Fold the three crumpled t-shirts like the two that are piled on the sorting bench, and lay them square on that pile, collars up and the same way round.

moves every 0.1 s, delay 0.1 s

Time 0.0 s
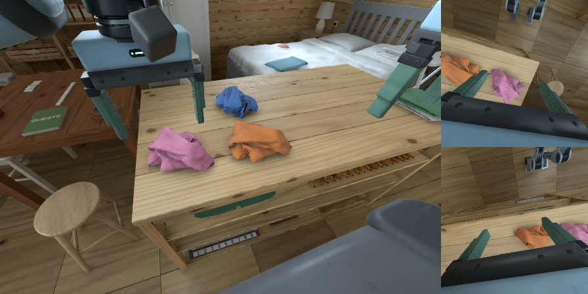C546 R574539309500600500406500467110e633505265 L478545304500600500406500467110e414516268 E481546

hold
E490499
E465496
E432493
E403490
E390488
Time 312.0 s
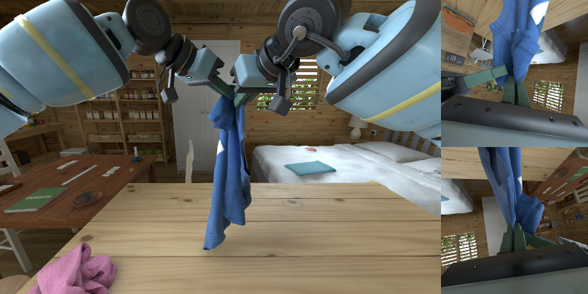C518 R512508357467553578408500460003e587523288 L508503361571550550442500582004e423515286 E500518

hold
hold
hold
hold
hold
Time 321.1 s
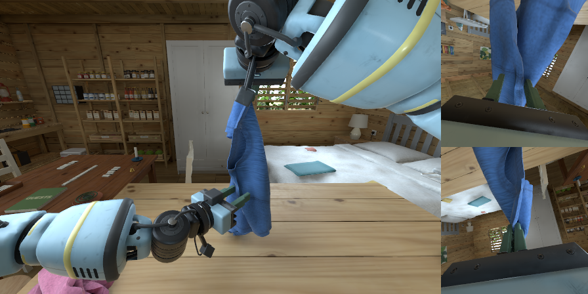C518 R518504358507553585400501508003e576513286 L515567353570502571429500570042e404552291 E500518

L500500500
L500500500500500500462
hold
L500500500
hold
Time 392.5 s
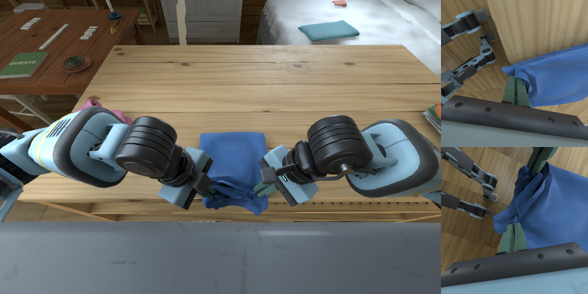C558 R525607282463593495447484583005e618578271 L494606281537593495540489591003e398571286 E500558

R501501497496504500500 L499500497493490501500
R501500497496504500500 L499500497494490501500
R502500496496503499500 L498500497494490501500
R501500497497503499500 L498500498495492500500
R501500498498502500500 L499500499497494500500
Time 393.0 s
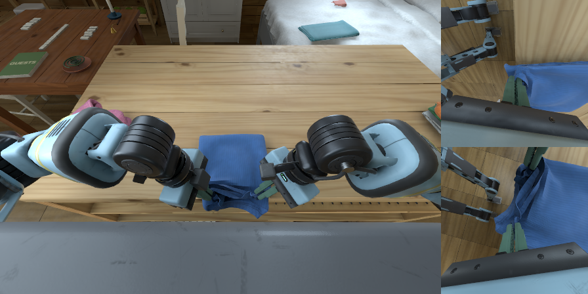C558 R525607280463593491453490588005e618578270 L493605279537593491522500598003e398573285 E500558

R500500499499501500500 L500500499
hold
hold
hold
R500499499499500500515 L499499500499499500517
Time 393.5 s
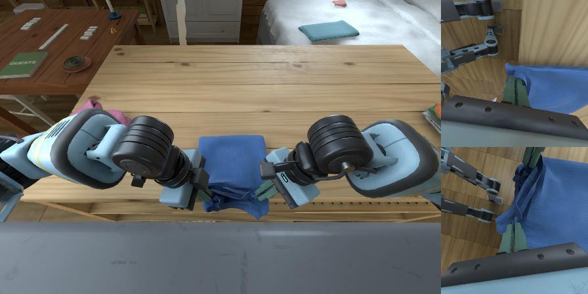C558 R525607280463592490455491589005e618578270 L493606279537592491518502598003e398573285 E500558

R501498499 L499498500
R501498499500500500500 L499499500500500500500
hold
R500500500
hold
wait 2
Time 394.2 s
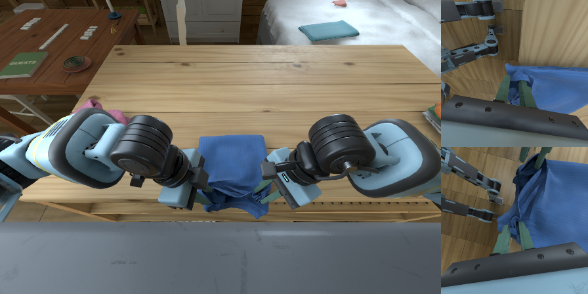C558 R526606280463592490455492589020e618578270 L493605279537592491518502598020e397573285 E500558

R502496500500500500506 L499496500500500500505
R504490501 L497491500500500500506
R507485502500501500500 L493487500
R508482502499503501500 L491485500500499499500
R508481503496507502500 L490484501499498497500
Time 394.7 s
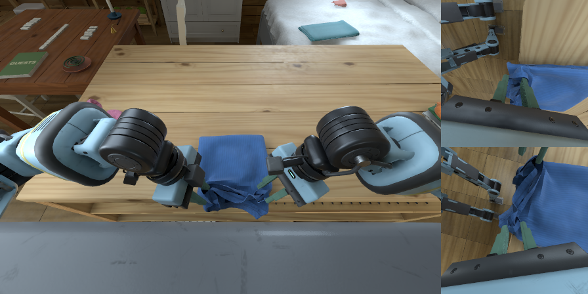C558 R528600280462592490456492590026e621574270 L490600279538592491517502598026e395570285 E500558

R507482505494511503503 L490484502499498496503
R507484506494514504500 L490485504499497496500
R507486507494514504500 L490486505499497495500
R506488508494513504500 L489488506498497495500
R505490509494512503500 L487489507498497496500
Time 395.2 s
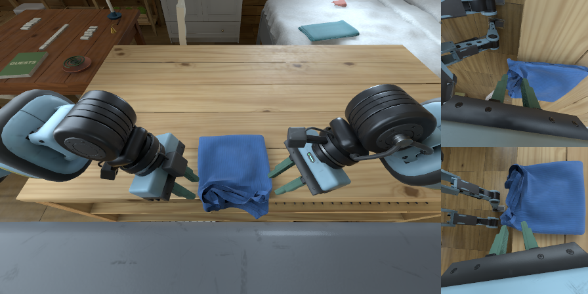C558 R532592284454588490479500598029e626570266 L484592281546588491512503599029e386567280 E500558

R504492507495510503500 L490492508499498496500
R503495505497507502504 L493495506499498497504
R502498504 L497498503
R501500502499501500500
R500500500 L500501500500500500497
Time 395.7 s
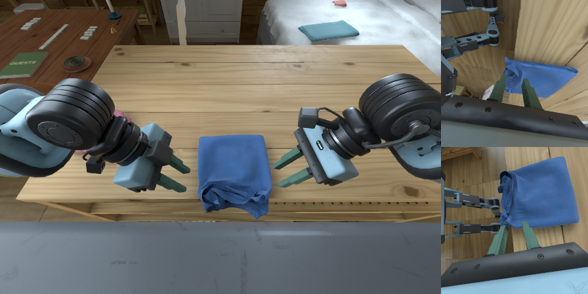C558 R534590286450586491490505599033e628569264 L481590283550586491510504599033e381565276 E500558

R500500499500500500500
L500500500
R500500500
R500500500500500500503
hold
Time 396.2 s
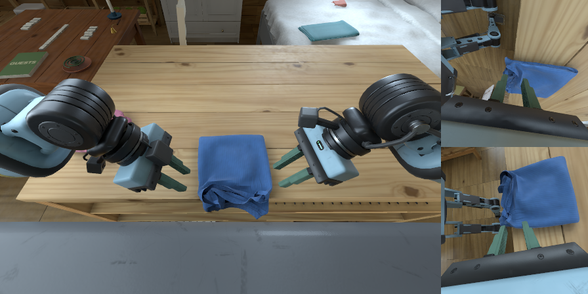C558 R534590286450586491490505599036e628569264 L481590283550586492509504599030e381565276 E500558

R500500500500500500494
hold
B496498500
B485494500
B470488500
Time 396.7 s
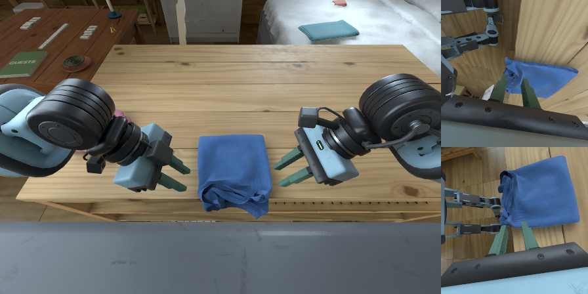C558 R534590286450586490490505599030e629569263 L481590283550586491510505599030e382565275 E500558

B458483501
B454481501
B458483500
B470489500
B487495500
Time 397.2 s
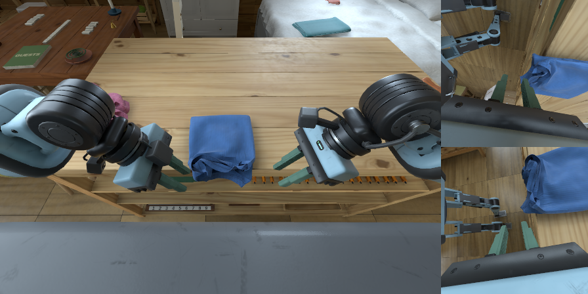C558 R533589286450586491490505599030e627569265 L481590284550586492509504599030e381566277 E500558

hold
hold
hold
hold
hold
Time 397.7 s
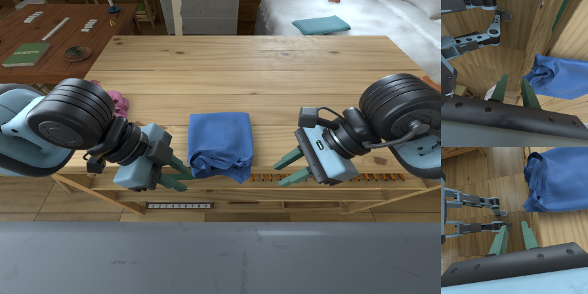C558 R534590286450586491490505599030e628569264 L481590283550586492510504599030e381565276 E500558

hold
hold
R501500500503497501505 L498500500503503499505
R503500500506493502500 L495500499506507498500
R504501500508489502500 L493501499508511498500
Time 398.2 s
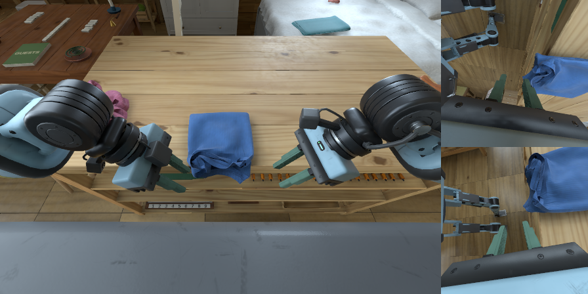C558 R534590286450586492485501599035e629569263 L480590283551586493514500599035e380565275 E500558

R504502501510487503504 L492501500510513498504
R503502501511486503500 L492501501511514497500
R503502500511486503503 L492501501511514497503
R503502499511486503500 L493502501511514497500
R502502499511487503503 L494503502511514497503
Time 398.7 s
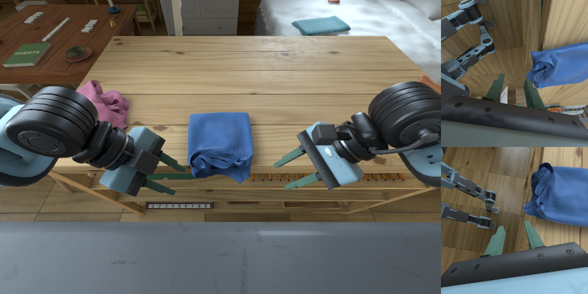C558 R536591286447584495461480590042e632569258 L476590284554584496538480590042e375565269 E500558

R502503500511487503500 L494504502511514497500
R501504501511486503504 L494503502511514497503
R501503501511486503500 L494503501511513497500
R501503501511486503503 L495504501511513497504
R500504500511486503500 L496505501511514497500
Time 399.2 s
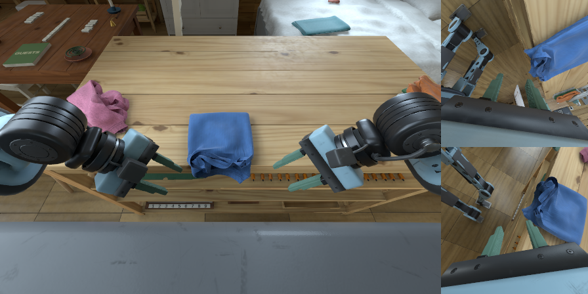C558 R537592286443582498442461571052e634569254 L473592284558582499558460571052e370565262 E500558

R500505500511487503503 L497505501511514497503
R500505500511487503500 L498505501511514497500
R500505500511486503503 L498506501511514497503
R500506500511486503500 L498506501511514497500
R500506500511487504506 L499505501510513496506
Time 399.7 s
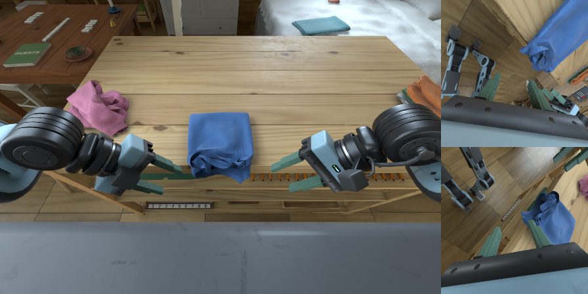C558 R536595286438579500429445544058e636569250 L472595285562578500570444544058e367565257 E500558

R500506501511489505500 L500505502511511495500
R499505502511493506511 L500505503511507494511
R496506504510499508500 L501506504511501491500
R493508505510505511510 L502508506510495489510
R491510507510507513500 L502510508510493488500
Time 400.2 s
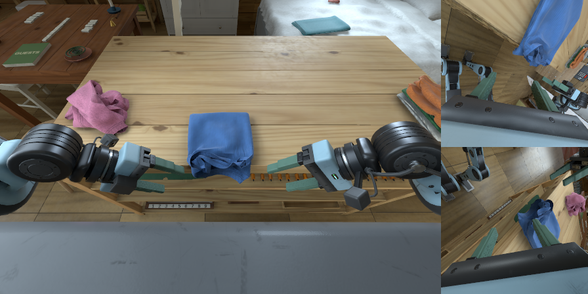C558 R535599288428569510435428526085e639569241 L472599287572568510564428526085e363566248 E500558

R491511509511507513511 L503511509511493487511
R490512510511508513500 L502512511511493487500
R488513509510508513506e499510488 L501512511510493487506
R489511506508506511500 L501510509508494489500
R492508505507504508500 L500508506506495492500
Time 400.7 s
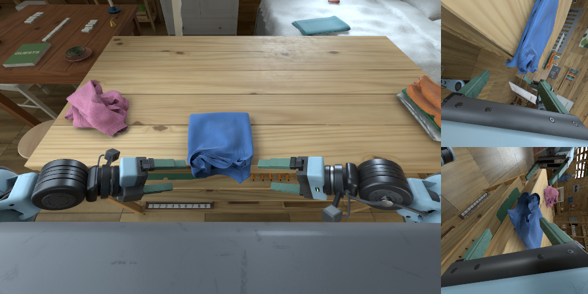C558 R529605292417547530457412518102e639573234 L473604292583547530543412518102e361568239 E500558

R496505503504503505500 L500505503504497495500
hold
hold
hold
R497502501 L503502502
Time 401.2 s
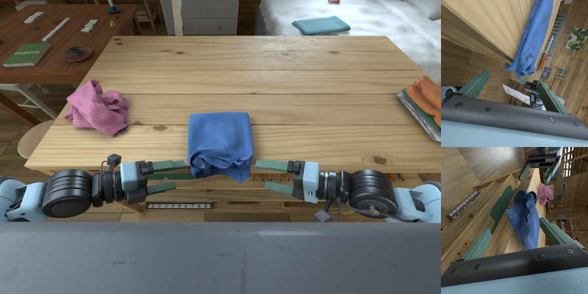C558 R528606293416542534461409516102e639575232 L473606293584542534539409516102e361569237 E500558

R493504502 L506503503
R489506504 L510505504
R486507506 L513507505
R484508507 L516508507e512520510
R483508507 L516508507
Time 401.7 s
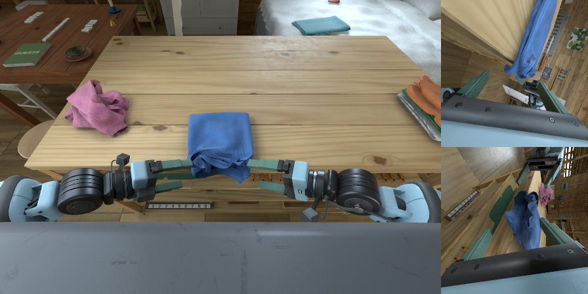C558 R522609296416542534461409516102e633585235 L479609295584542533539409516102e365577241 E500558

R484508507 L516508507
R485508506 L514509506
R488506505 L511507505
R492504503 L508505504
R496502501
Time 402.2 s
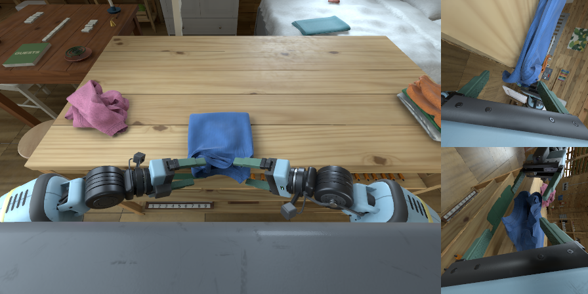C558 R515613298416542534461409516102e626593238 L486613298584542533539409516102e371585244 E500558

hold
hold
hold
R500498500500499498494 L501498500500500502493
R501495500499499497483 L501495499499501503483
R500492499498498496500 L501493499498502504500
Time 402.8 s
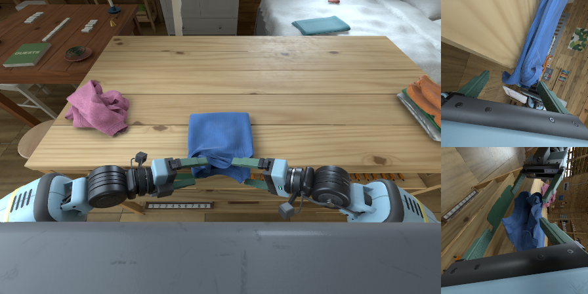C558 R514612299417544533459410516093e625593239 L487612299584543533541410516091e372585245 E500558

R500491498498498496488 L500492498498502504489
R499491498499498496500 L500491498499502504500
R499491498499499497492 L500491499499501503492
R499491499 L501491499
R500491499500500499485 L501490499500500501486
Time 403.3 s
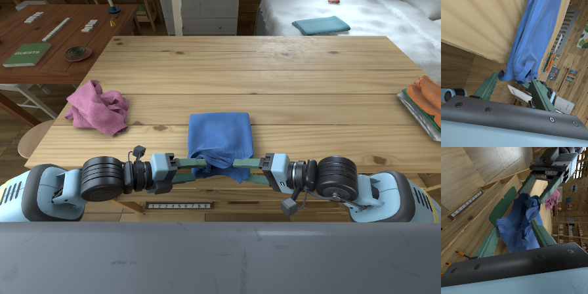C558 R514608298419550530453413517066e625592243 L487608298582549530546413517066e372583249 E500558

R500490498 L501490498
R500491499500500500497 L500491498500500500497
R501494504 L500495503
R501497508 L500498508
R500500509 L500500510
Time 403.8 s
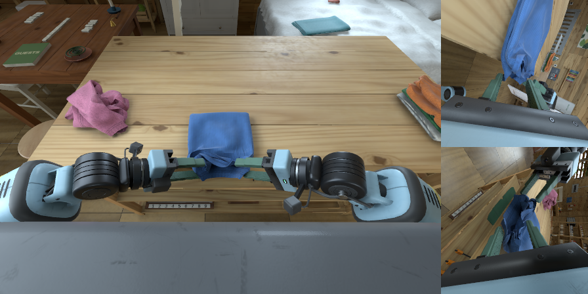C558 R515603298419550530453414517050e625591245 L487604298581550530547413517050e372582251 E500558

R500501509 L500500510
R500501508 L500500509
R500501507500500500503 L499500507500500500503
L500501504
R500500501500500500496 L500501502500500500496
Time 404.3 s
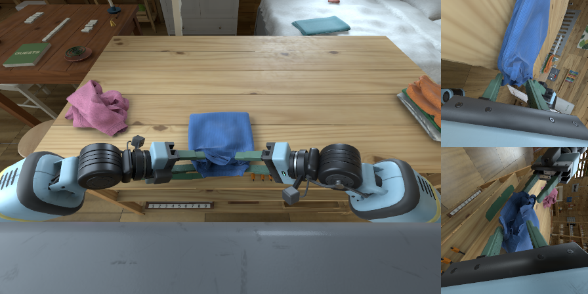C558 R514604302419550530453414517053e624591247 L487604303581550530547413517053e373582252 E500558

L500500500
R500500500
hold
hold
R497500500501500502500 L501500500500500498500
R495501500501500503487 L503501500501500497487
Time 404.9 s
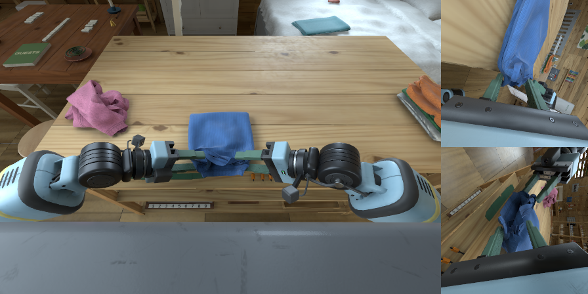C558 R514604302418549530454413517048e624591247 L487604303582549530546413517048e373582252 E500558

R496502500501500503500 L503503500501500497500
R498503501501500503475 L502504500501500497481
R500504501 L500504500501500498500
R501504500500500501490 L499504500500500499490
R502504499 L499504500500500500500
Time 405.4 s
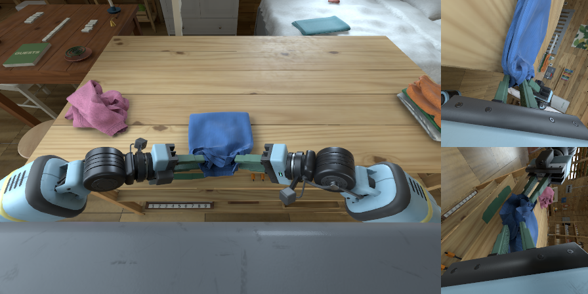C558 R513605303416546531457411516013e624593245 L487606303584545530542411516013e373583251 E500558

R503504500 L499504500
R502503500 L499503500
hold
hold
R500500500501500500504 L500500500500500500504
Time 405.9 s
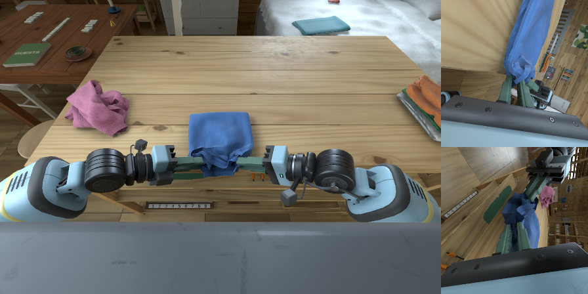C558 R514607302416545531458411516013e624592244 L487607303584545530543411516013e373583250 E500558

hold
R500500500500500500495 L500500500500500500496
hold
R500500500500500500493 L500500501500500500493
R500500500500500500494 L500500501500500500493
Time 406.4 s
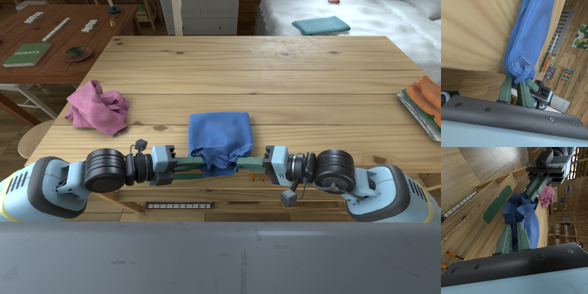C558 R514607302416545531458411516006e624592244 L487607303584545530543411516008e373583250 E500558

L500500500
hold
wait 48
R501496502498500501500 L499496501498500499500
R502491503496501502500 L498491502496499498500
R504487505493502503500 L498486504494497497500
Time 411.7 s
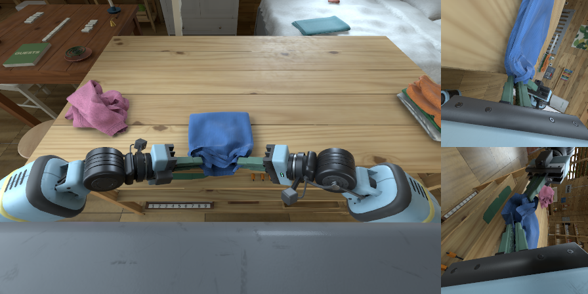C558 R514605303416545530459411518006e625591245 L487605303584545530541411518007e372582251 E500558

R505484505491503503500 L498483505491497496500
R505479507489504504500 L497479506488496495500
R504475508486505506500 L497477506486496494500
R502474509485505506500 L497476506485496494500
R501476509484504506500 L498476507484496495500
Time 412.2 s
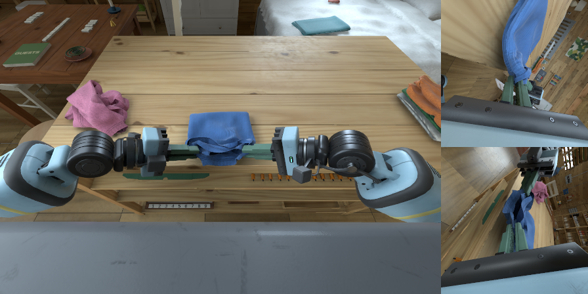C558 R516593307414544527469414541006e625588250 L485594306586543526531414541007e371578254 E500558

R501477509484504506490 L498476508484496495500
R501476509484504506500 L499476508484496494500
R500476507484504506500 L499476507484496494500
R499477506484504506500 L498476507484496494500
R499477505484504505500 L499475507484496495500
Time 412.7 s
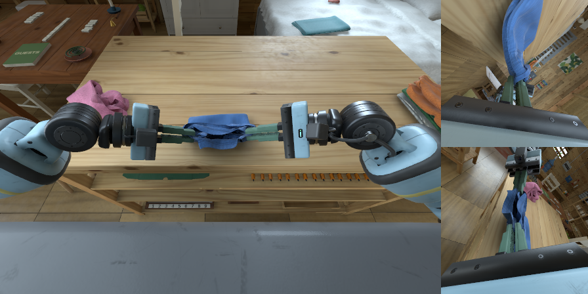C558 R517581311411541520482428567005e623586257 L484581310589541520518428567007e372574259 E500558

R499476505483504504500 L500476506483496496500
R501475505483504504500 L500476506483496496500
R502475505483504504500 L500476507483496496500
R502475505483503504500 L500475508483497496500
R501475505484503504500 L500475507483497496500
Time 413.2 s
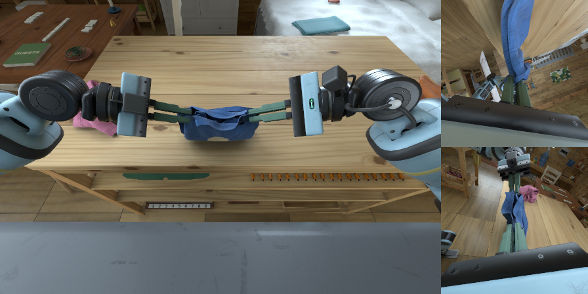C558 R517567314409540513492452587005e621581264 L484568314591540513508452587007e374571265 E500558

R500475505484504504500 L500475506484497496500e503488512
R500473504483504504500 L501473504484497497500
R500472502485503503500 L500472501485497497500
R500471500488502502500 L499472500487498497500
R500471500490501502500 L499472499490499498500
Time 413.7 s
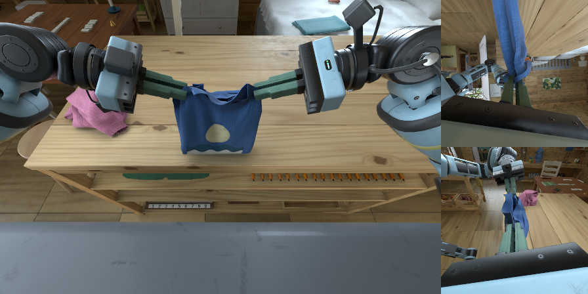C558 R517552315408537508499478597005e619575272 L484553315593537507501478598007e376564271 E500558

R500471500491500502500 L499471499492499499500
R501472500492500502500 L499471499492499498500
R501473500492501501500 L499472500492499498500
R501472500492501501500e498482510 L500471500492500499500
R500472499492501501500 L500472499492500499500
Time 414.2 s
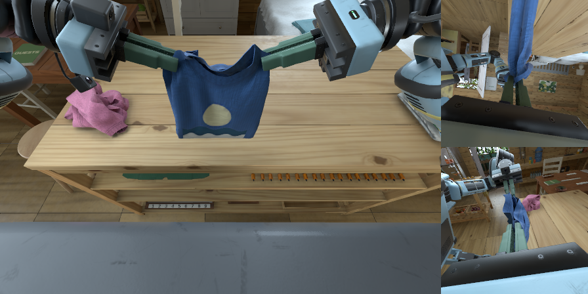C558 R517537315407536503501493600005e617567278 L484537315593536502500493600007e379558276 E500558

R500475499493501502500 L500475499493499499500
R500479500495500502500 L500480499495499499500
R499484500496500501500 L500484500496500499500
R499489500497500500500 L500488501497500499500
R500494500 L501494501
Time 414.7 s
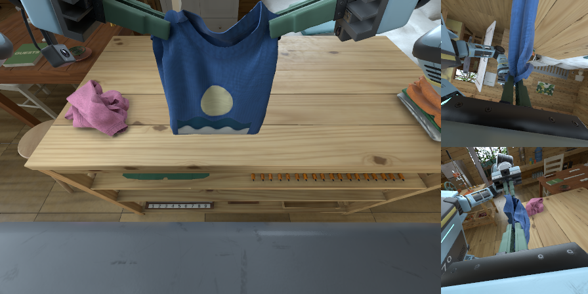C558 R517527315406534500501503600005e615561282 L484527315594534500499503600007e381553279 E500558

L501498500
hold
hold
hold
hold
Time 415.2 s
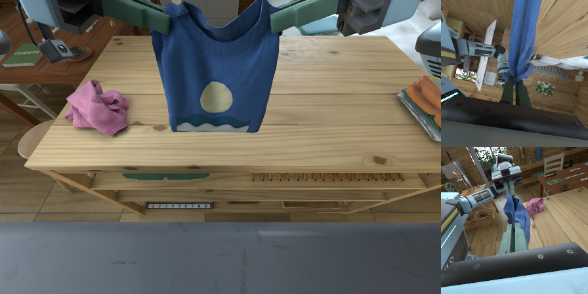C558 R517526315406534500501503600005e614561282 L484527315594534500499503600007e381553280 E500558

hold
hold
hold
hold
hold
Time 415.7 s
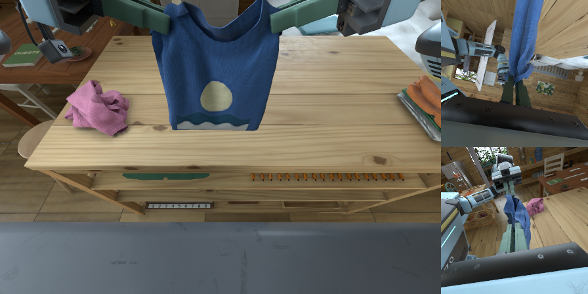C558 R517526315406534500501503600005e614561282 L484527315594534500499503600007e381553279 E500558

hold
hold
hold
hold
hold
